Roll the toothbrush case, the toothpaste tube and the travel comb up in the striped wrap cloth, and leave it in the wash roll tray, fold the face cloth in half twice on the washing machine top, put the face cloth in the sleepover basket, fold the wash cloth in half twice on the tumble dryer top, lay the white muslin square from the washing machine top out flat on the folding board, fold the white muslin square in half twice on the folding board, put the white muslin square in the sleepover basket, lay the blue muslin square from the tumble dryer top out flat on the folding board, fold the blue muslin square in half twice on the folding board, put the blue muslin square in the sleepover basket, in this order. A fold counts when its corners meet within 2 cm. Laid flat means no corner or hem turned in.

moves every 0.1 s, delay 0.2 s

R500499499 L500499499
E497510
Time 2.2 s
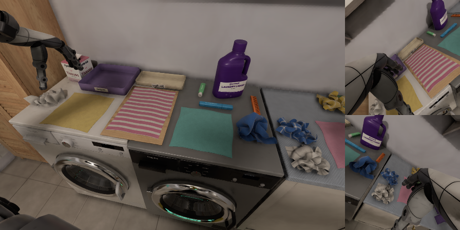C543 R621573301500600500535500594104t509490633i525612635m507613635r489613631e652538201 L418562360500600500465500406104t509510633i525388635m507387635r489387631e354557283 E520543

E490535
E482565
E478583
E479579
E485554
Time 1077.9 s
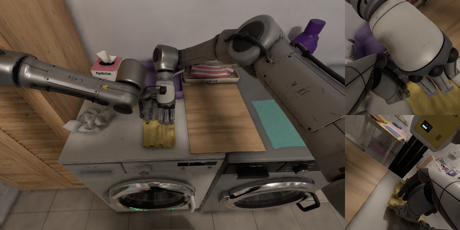C549 R497625354499599485500485401021t515532634i525570635m507569635r489570631e547543333 L475625355500595470500470405016t516465634i525433636m506433635r489433631e393543321 E500549

R503479498503500500500t499492500i500508500m500508500r500508500 L500480498506500500500t499508500i500492500m500492500r500492500e496489497
R502489499 L500490499t498510500i500490500m500490500r500490500
hold
L501500500500500501500
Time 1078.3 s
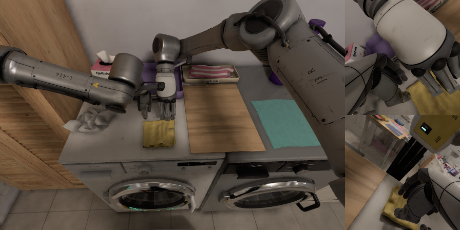C549 R498616355499600490500490400035t514525634i525577635m507577635r489577631e550534333 L475616356501598479500479402029t515472634i525426636m506427635r489426631e390538319 E500549

L501500499
hold
R504498497500504500500 L498498498500501500500
R507497496499511501500 L494498498501502500500
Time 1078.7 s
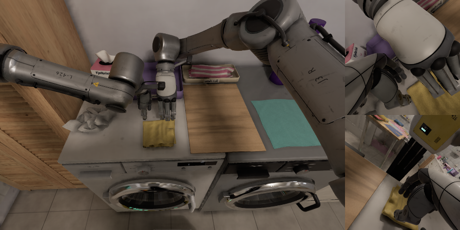C549 R498616354500599490500490401040t514523634i525579635m507578635r489579631e551534333 L475616355500598479500479402040t514477634i525421636m507421635r489421631e391537319 E500549

R510497495498516501500 L492498498502503500500
R512497495498517501500e526497500 L491498498502503500500
R511496495498517501500e525495499 L491497497501503500500
R511496495498517501500 L491497497501503500500
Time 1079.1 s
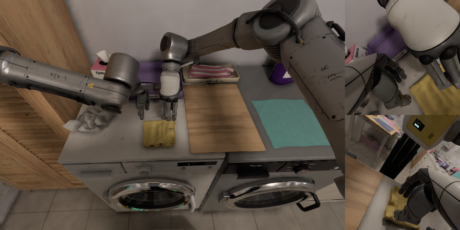C549 R501616353497599489484488402040t514523634i525579635m507578635r489579631e557533333 L472616355499598481497481402040t514477634i525421636m507421635r489421631e388537318 E500549

R511497494498517501500 L490497498501502500500
R511497494498517502500 L490497498502502500500
R511497494498517502500 L491497498502503499500
R511496495498517501500 L491498497501503499500
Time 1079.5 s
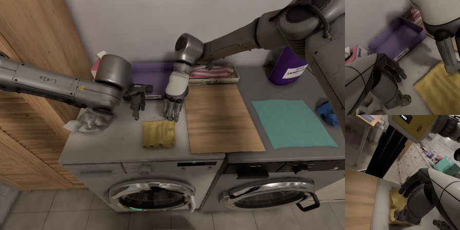C549 R505615351493599487460486409040t514523634i525579635m507578635r489579631e569530332 L467616355499598483494483402040t514477634i525421636m507421635r489421631e384537314 E500549

R511496495498517501500 L490497498501503500500
R510496494498516502500 L491497498502503500500
R510497494498516502500 L491497498502503500500
R510498495498517502500 L490497498501502500500
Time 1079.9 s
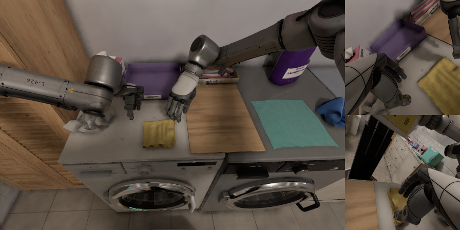C549 R509614350489598487439483423040t514523634i525579635m507578635r489579631e581528329 L463615354499599485489485402040t514477634i525421636m507421635r489421631e379537311 E500549

R509500495498517504500 L490497498501502500500
R507502495498516506500 L491498498502503500500
R506504495498515506500 L490498498502503500500
R506505496498515507500e526512489 L490498497501503500500
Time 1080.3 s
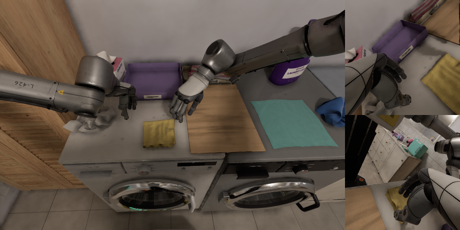C549 R512614348481597488423478440040t514523634i525579635m507578635r489579631e594528325 L459614354498599487485487402040t514477634i525421636m507421635r489421631e375536307 E500549

R506505496498515507500 L490497497501503500500
R505504495498515507500 L491497497501502500500
R505505495498516507500 L491498496502502500500
R505505495498516507500 L492499495502503500500
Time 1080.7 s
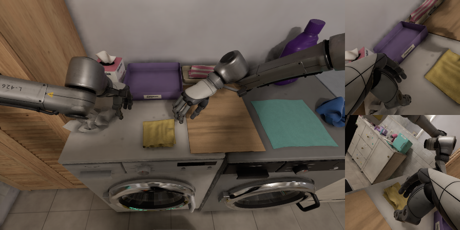C549 R513616347470595490414469459040t514523634i525579635m507578635r489579631e606532320 L455613354498599489481489402040t514477634i525421636m507421635r489421631e371536302 E500549

R505504495498516507500 L492499494502504499500
R505504494499516507500 L491500493501503499500
R505505494499515507500 L491500492501503500500
R505505495498515507500 L492499493502503500500e492496490
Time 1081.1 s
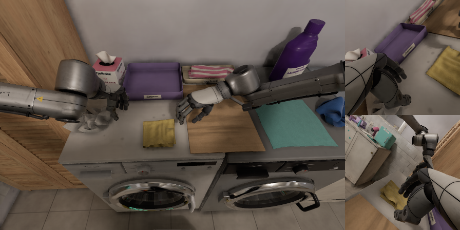C549 R515617346459591495411459482040t514523634i525579635m507578635r489579631e617540313 L451613352498600492476492403040t514477634i525421636m507421635r489421631e367536298 E500549

R504505495498516507500 L492499493502503500500
R504505495499516507500 L491499493501503499500
R504504495499512505500 L494499494501503499500
hold
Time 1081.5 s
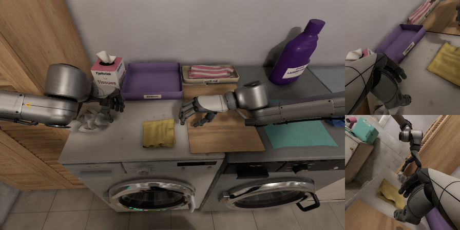C549 R516620344451587503413451503040t514523634i525579635m507578635r489579631e628551304 L447613349498600495472494404040t514477634i525421636m507421635r489421631e363534293 E500549

L499500499
hold
hold
hold
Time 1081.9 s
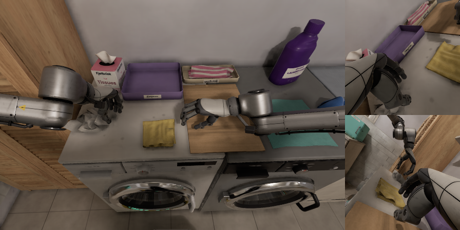C549 R517620344448585506415448510040t514523634i525579635m507578635r489579631e632557298 L446613349499600495470495405040t514477634i525421636m507421635r489421631e361534290 E500549

hold
R499499499
L499499499
hold
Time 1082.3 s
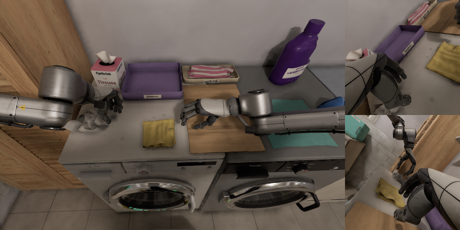C549 R517620344448585506415448510040t514523634i525579635m507578635r489579631e632558298 L446613349499600495470495405040t514477634i525421636m507421635r489421631e361534290 E500549

hold
R500499498500501500500
R497499497499506498500
R494499496498512496500
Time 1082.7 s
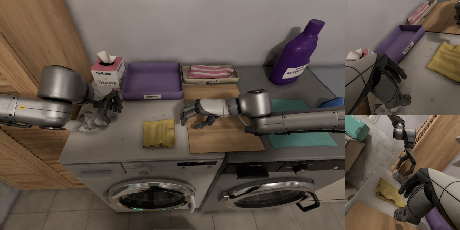C549 R517620344448585506415448510040t514523634i525579635m507578635r489579631e632558299 L446613349499600495470495405040t514477634i525421636m507421635r489421631e361534290 E500549

R492498494497515495500
R493498493497515495500
R493499494497515494500
R492500495497515494500
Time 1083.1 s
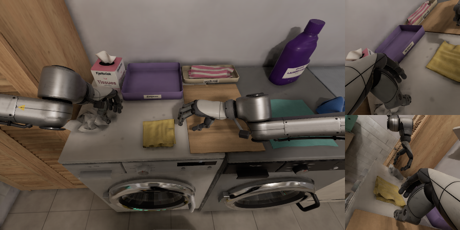C549 R514620342455589511415454526040t514523634i525579635m507578635r489579631e633561296 L446613349499600495470495405040t514477634i525421636m507421635r489421631e361534290 E500549

R492500494497515495500
R492499494498515495500
R492499494498515494500
R492499495497515494500
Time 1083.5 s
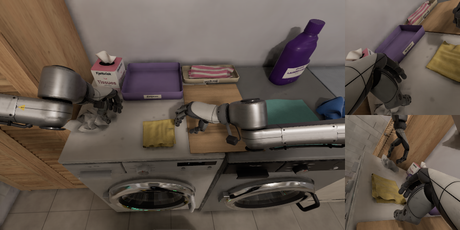C549 R512621341465592515420462547040t514523634i525579635m507578635r489579631e632567296 L446613349499600495470495405040t514477634i525421636m507421635r489421631e361534290 E500549

R492499495497515495500
R492499495497515494500
R492499495497515494500
R492499495498515494500
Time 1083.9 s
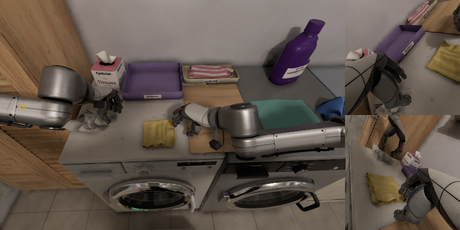C549 R509621339476596517430471565040t514523634i525579635m507578635r489579631e627572300 L446613349499600495470495405040t514477634i525421636m507421635r489421631e361534290 E500549

R492500495498515495500
R491500495497515496500
R491501496497516497500e470510518
R492502497497516498500
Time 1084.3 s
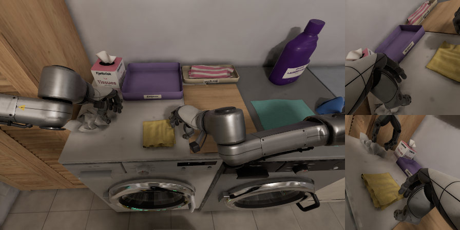C549 R506621337487598517445479580040t514523634i525579635m507578635r489579631e617578307 L446613349499600495470495405040t514477634i525421636m507421635r489421631e361534290 E500549

R492503497498516498500
R492504497498516498500
R492503497497516498500
R492503497497516499500
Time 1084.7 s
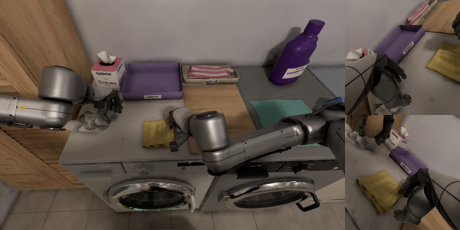C549 R503623336493599515465484592040t514523634i525579635m507578635r489579631e606583313 L446613349499600495470495405040t514477634i525421636m507421635r489421631e361534290 E500549

R492502497497516499500e469511509
R492504497498515498500e469510508
R493508498498513498500e474512504 L501499499
R494513498498511499500e480514499
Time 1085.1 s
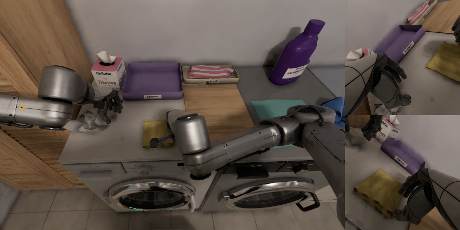C549 R500624335498599511487488598040t514523634i525579635m507578635r489579631e593589317 L446613349499600495470495405040t514477634i525421636m507421635r489421631e361534290 E500549

R497509498
R500503498
hold
R501500499500500500500
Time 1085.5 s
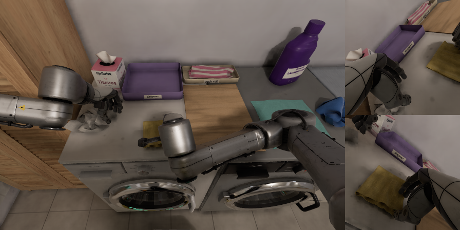C549 R498628335500600509500491600040t514523634i525579635m507578635r489579631e585594317 L446613349499600495470495405040t514477634i525421636m507421635r489421631e362534290 E500549

hold
R501501500
R502503500499500500500
R503504501498501500500
R503504501
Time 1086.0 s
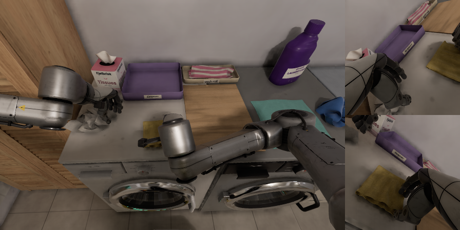C549 R498628335500600509499491600040t514523634i525579635m507578635r489579631e585594317 L446613349499600495470495405040t514477634i525421636m507421635r489421631e362534290 E500549

R502504501499500500500
R502503500499500500500
R502501500499500500500
R501500499
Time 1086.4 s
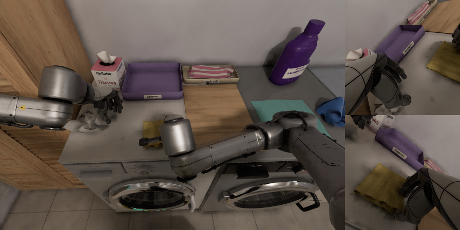C549 R499630336501600507500493600040t514523634i525579635m507578635r489579631e586595317 L446613349499600495470495405040t514477634i525421636m507421635r489421631e361534290 E500549

hold
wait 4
R502499500
hold
hold
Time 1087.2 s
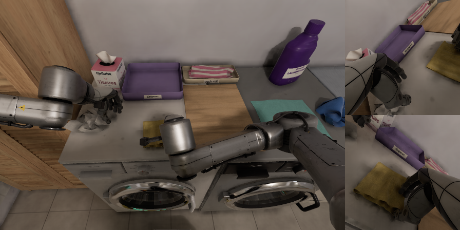C549 R499631336501600506500494600040t514523634i525579635m507578635r489579631e586595316 L446613349499600495470495405040t514477634i525421636m507421635r489421631e361534290 E500549

hold
R501501499
R501502499
R501503499
R501504499
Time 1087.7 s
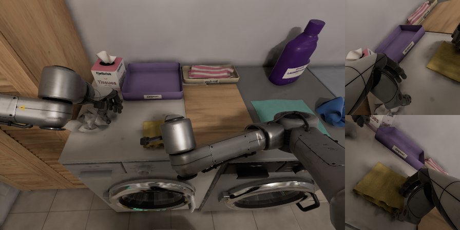C549 R499631336501600506500494600040t514523634i525579635m507578635r489579631e586595316 L446613349499600495470495405040t514477634i525421636m507421635r489421631e361534290 E500549

hold
R501503499
R501502500
hold
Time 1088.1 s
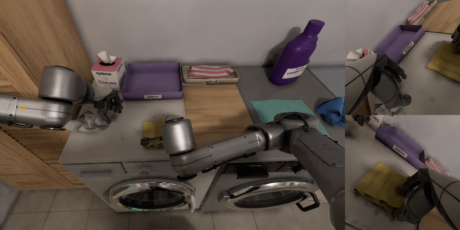C548 R499632336501600506500494600039t514523634i525579635m507578635r489579631e586596317 L446613349499600495470495405040t514477634i525421636m507421635r489421631e361535291 E500549

R501502499
Rt500500501
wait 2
R501502499500500500500
R501502500499500500500t500499500
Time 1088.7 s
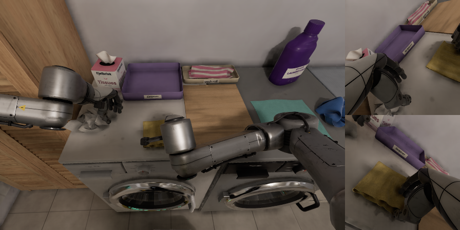C549 R499632336501600506500494600039t514523634i525579635m507578635r489579631e586596316 L446613349499600495470495405040t514477634i525421636m507421635r489421631e361535291 E500549

R501502500498500500500i500500501
R501501500497500500500
R501501499t500499500
R501502499
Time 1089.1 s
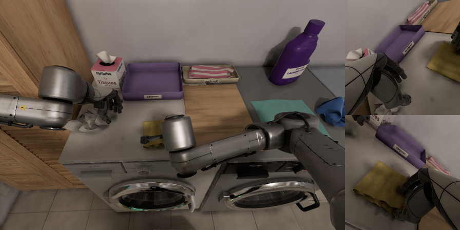C549 R499632336501600503500497600040t514523634i525578636m507578635r489579631e586595316 L446613349499600495470495405040t514477634i525421636m507421635r489421631e361534290 E500549

hold
R501502499499500500500
Rt500501500i500501500
R501503498
hold
Ri501501500
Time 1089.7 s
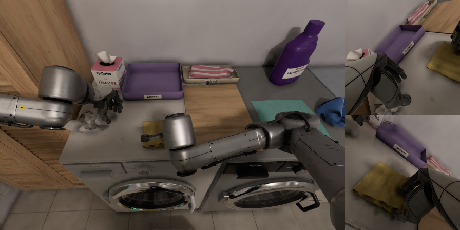C549 R499631336500600502500498600040t514522634i525578636m507578635r489579631e587595316 L446613349499600495470495405040t514477634i525421636m507421635r489421631e361534290 E500549

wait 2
R501502499t500501500i500499500m500499500r500498500
R501502500t500504499i500498500r500497500
R501502501t501510498i500495499m500498499r500494500
R501502501t501515497i499492499m500496499
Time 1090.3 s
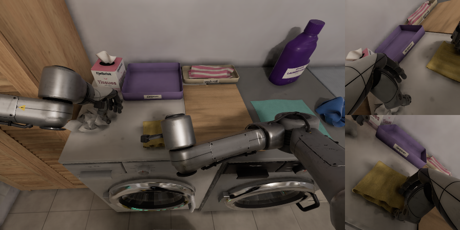C549 R499632336500600502500498600039t514523634i525578635m507578635r489578631e587595316 L446613349499600495470495405040t514477634i525421636m507421635r489421631e361534290 E500549

Rt501517496i499490498m500495499
R501502500t501514496i499491498m500495499r500498500
R501502501t500509497i500493498m500495499r500497500
Rt499503500i500496500m500497500r500496500
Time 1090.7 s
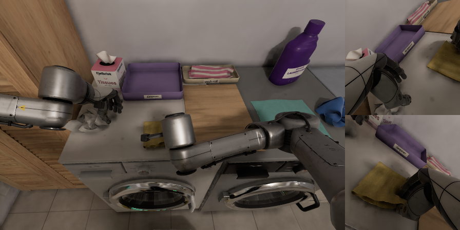C549 R499632337500600502500498600015t517540631i524569634m507573634r489573631e587595316 L446613349499600495470495405040t514477634i525421636m507421635r489421631e361534290 E500549

R501501500t498498502i500499501
R501502500t498496502i500501501r500497500
Rt498495502i500501501m500500501r500497500
Rt498495501i501502501r500497500
Rt499495502i501503502
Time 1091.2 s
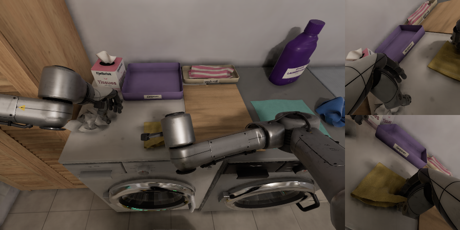C549 R499632338500600502500498600009t517542631i524566633m507569634r489569631e587595316 L446613349499600495470495405040t514477634i525421636m507421635r489421631e361534290 E500549

hold
Rt499497501r500499500
hold
Rr500499500
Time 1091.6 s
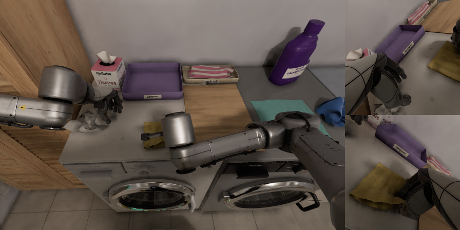C549 R499632338500600502500498600016t516535634i524565634m507569634r489565631e587595316 L446613349499600495470495405040t514477634i525421636m507421635r489421631e361534291 E500549

Rr500499500
R501502499501500500500
R501502498502500500500t500499500
R501503498503500500500
R501502498504500500500i500504501
hold
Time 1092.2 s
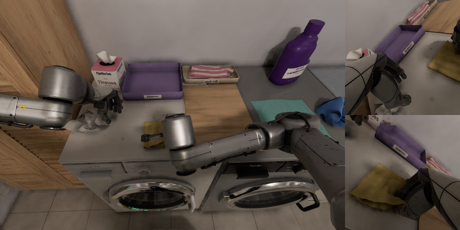C549 R499632338500600504500496600017t516534634i524565634m507569635r489564631e587595316 L446613349499600495470495405040t514477634i525421636m507421635r489421631e361534290 E500549

hold
R501503500
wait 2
Ri501502501m500500501
R501502500t499498501i501503501m500501501r500503500
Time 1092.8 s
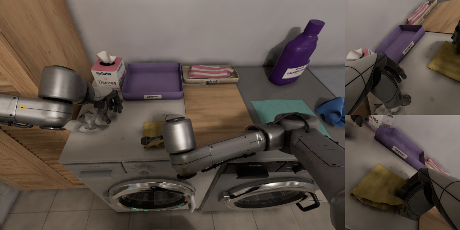C548 R499632338500600507500493600018t516534633i524568635m507569635r489564631e587596316 L446613349499600495470495405040t514477634i525421636m507421635r489421631e361534291 E500549

R501502501t499495501i501505501m500503501r500508500
R501502502t499493501i500506501m500504500r500510500
Rt499496500i500503500m500501499r500504500
R501502501t499493500i500505500m500503499r500504500
R501502501t499495500i500503500m500501500r500501500
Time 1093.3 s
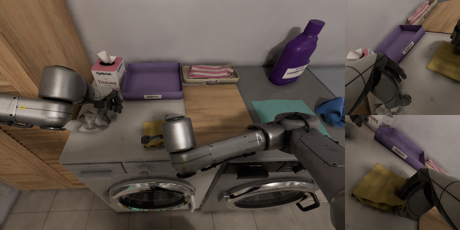C549 R499632338500600507500493600025t515531634i525571635m507573636r489573631e587596316 L446613349499600495470495405040t514477634i525421636m507421635r489421631e362534290 E500549

R501502502t499492501i500507501m500504501r500504500
Rt499492501
R502502500t499492501i500506500m500502500
Rt499492501
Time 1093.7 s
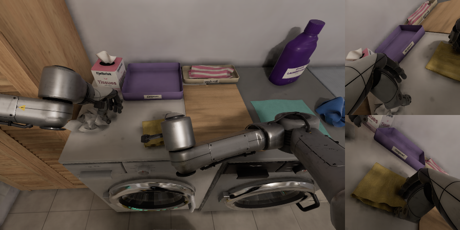C549 R499632339500600507500493600032t515528634i525576635m507575636r489576631e587595316 L446613349499600495470495405040t514477634i525421636m507421635r489421631e361534290 E500549

hold
Rt499492501i501500500
hold
Rt500501500i500499500m500499500r500497500
Rt500507499i499497499m500498499r500496500
Rt500508499
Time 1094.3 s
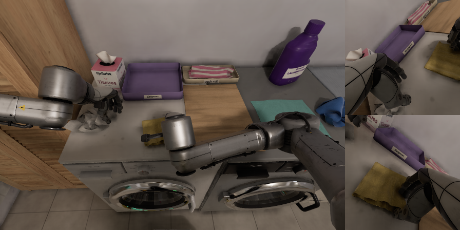C549 R499632339500600507500493600036t515526634i525579635m507577635r489577631e587595316 L446613349499600495470495405040t514477634i525421636m507421635r489421631e362534290 E500549

Rt500506499m500498500
Rt500503499i500499500r500499500
Rt500501500
Rt499500501i500500501r500499500
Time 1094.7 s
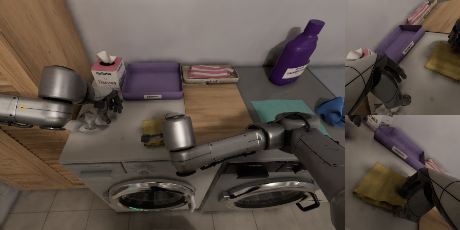C549 R499632339500600507500493600029t515531633i524577634m507574635r489573631e587595316 L446613349499600495470495405040t514477634i525421636m507421635r489421631e361534291 E500549

R501494497501499500500t499499501
R502485495501497499500t499496501i500501501m500502500r500503500
R504480494503493500500t499493500i500501500m500504500r500506500
R505480495505489501500t499493500i500501500m500505500r500507500
R506486497505487502500m500503500r500504500
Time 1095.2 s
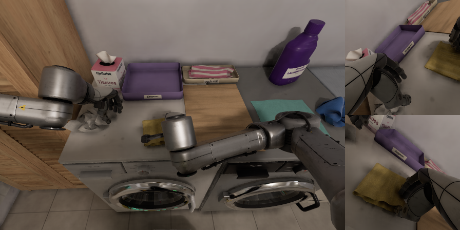C549 R499629338500600507498493600030t515530634i525577635m507574635r489573631e587594317 L446613349499600495470495405040t514477634i525421636m507421635r489421631e361534290 E500549

R508493499505486503500
R508497501505485504500e532487491
R508498501505485504500
R509499501504485504500
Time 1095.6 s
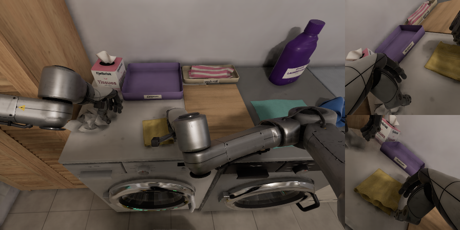C549 R501623337496599514480485597039t514523634i525578635m507579635r489579631e596590316 L446613349499600495470495405040t514477634i525421636m507421635r489421631e361534290 E500549

R509499501504485504500
R509499501505485504500
R508499501505485504500
R508499501505485505500
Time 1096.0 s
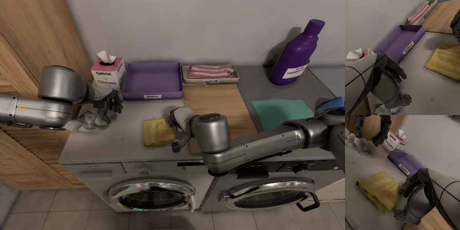C549 R504623338488597519461478589039t514523634i525578635m507579635r489579631e609585311 L446613349499600495470495405040t514477634i525421636m507421635r489421631e361534290 E500549

R508499501504485505500e528488482
R509499502505485504500e525486483
R509499502505485504500
R508499501504485505500
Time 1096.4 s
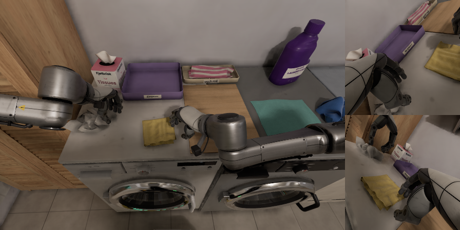C549 R506622339478595522444469576039t514523634i525578635m507579635r489579631e621581303 L446613349499600495470495405040t514477634i525421636m507421635r489421631e361534290 E500549

R508499501504485505500
R509498502505485504500
R509499503505486504500
R509499503504486504500
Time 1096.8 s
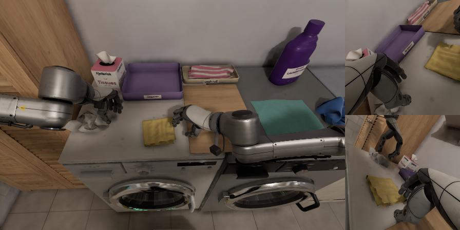C549 R509622340468592523430461560039t514523634i525578635m507579635r489579631e629576296 L446613349499600495470495405040t514477634i525421636m507421635r489421631e361535290 E500549

R508499502504485504500
R506498502504488503500
R503499501502494502500
hold
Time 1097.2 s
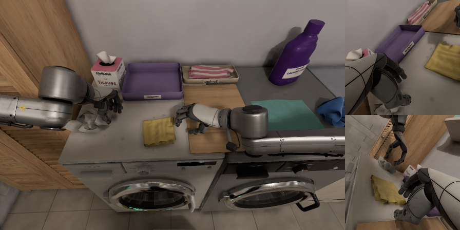C549 R512621341458588521422453541039t514523634i525578635m507579635r489579631e634573292 L446613349499600495470495405040t514477634i525421636m507421635r489421631e361535290 E500549

hold
hold
hold
R498500499498506498500
R495500500496513496500r500499500
